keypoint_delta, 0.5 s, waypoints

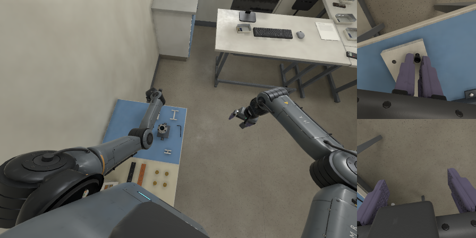R 373 701 231, 0 100 0, 88 0 -47, 94. L -173 896 413, 0 100 0, 80 0 -60, 12. Base. Camera 933, 0 94 33, 100 0 0

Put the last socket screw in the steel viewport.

L500487499490499507509499493 B499500500
